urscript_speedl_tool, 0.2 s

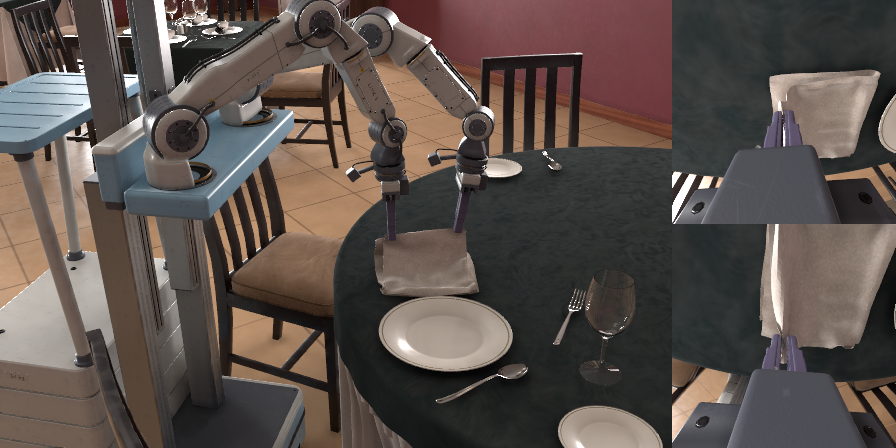R 98 757 1505, 3 100 -2, -1 -2 -100, 7. L 250 752 1519, -15 99 -3, -1 -3 -100, 2. Camera 839, -2 44 90, 100 4 0

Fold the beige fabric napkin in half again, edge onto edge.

speedl(in_tool([0.016, 0.127, -0.147, 0.04, 0.18, -0.01]), a=5) # right
rq_move(237) # right
speedl(in_tool([-0.013, 0.139, -0.165, 0.07, 0.12, -0.05]), a=5) # left
rq_move(244) # left
